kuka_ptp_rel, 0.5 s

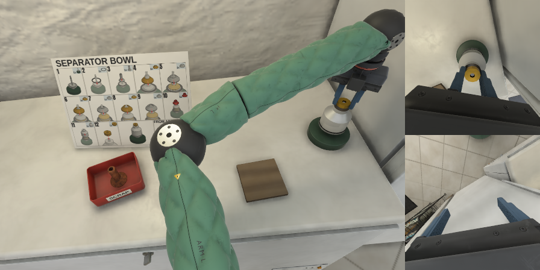R joints 95 51 -66 109 -77 115 -118, 692 -263 238, 0 0 -100, 0 100 0, 110. L joints 98 32 -82 88 96 -102 -140, 854 115 152, 0 0 -100, -28 -96 0, 32. Torso joints 505. Camera 285 348 662, 59 21 -78, 24 -97 -8

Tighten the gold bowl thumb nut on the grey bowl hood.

R: PTP_REL {A1 -0.02, A2 -0.03, A3 -0.03, A4 -0.06, A5 -0.03, A6 -0.01, A7 -0.04}
L: PTP_REL {A1 -0.04, A2 -0.08, A3 0.00, A4 -0.23, A5 -0.06, A6 0.01, A7 -0.47}
L: GRIP(43.2)
